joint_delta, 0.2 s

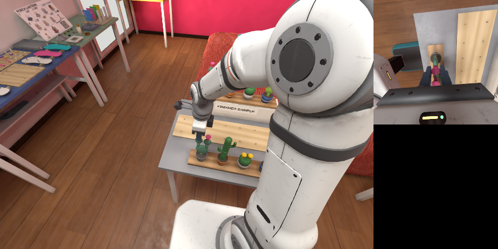R joints -27 11 128 0 41 120, 401 175 203, 0 0 -100, 100 -5 0, 22. Torso joints 505. Base. Camera -1 162 752, 63 10 -77, 16 -99 0

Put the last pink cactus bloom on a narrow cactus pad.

R500500500500500500515 B500500500
